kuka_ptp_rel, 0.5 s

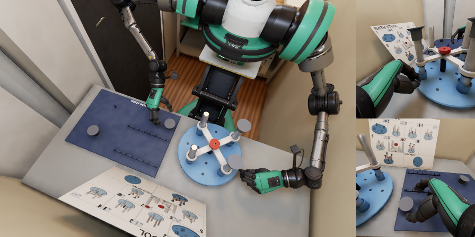R joints 60 82 -88 138 18 -41 108, 395 -164 84, 11 49 -87, 98 -21 0, 70, tips 14 4 125, 24 90 125, 6 89 125, -10 41 66, -22 39 60. L joints 18 44 -9 89 101 -68 -37, 481 231 81, -13 -54 -83, -74 61 -28, 0, tips 16 -45 123, 23 -51 125, 6 -48 124, -10 -43 56, -22 -42 51. Torso joints 279. Base. Camera 715 36 804, -42 -17 -89, -43 90 2

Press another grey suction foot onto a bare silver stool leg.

R: PTP_REL {A1 -2.88, A2 -5.92, A3 -2.27, A4 -4.40, A5 -7.95, A6 -0.69, A7 5.10}
L: PTP_REL {A1 -0.03, A2 0.11, A3 0.10, A4 0.22, A5 0.04, A6 -0.01, A7 0.15}
SET_torso({t1 -1.0})
